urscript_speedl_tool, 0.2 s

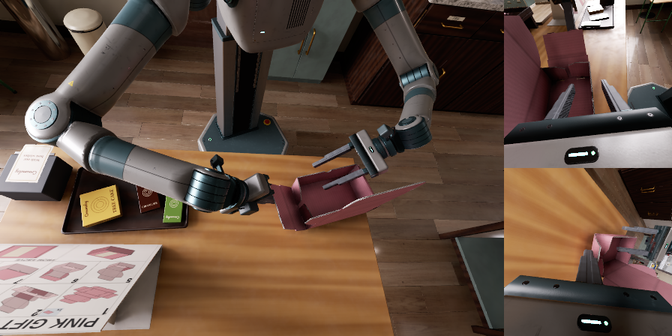R 125 604 201, 64 75 20, 71 -67 22, 0. L 282 611 284, -75 61 -24, -31 0 95, 66. Base. Camera 1482, 10 90 44, 99 -11 0

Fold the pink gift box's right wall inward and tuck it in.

speedl(in_tool([0.000, 0.000, 0.000, 0.00, 0.00, 0.00]), a=5) # right
rq_move(255) # right
speedl(in_tool([-0.038, 0.002, 0.018, 0.00, 0.00, 0.00]), a=5) # left
rq_move(124) # left
set_base([0.000, 0.000, 0.00])
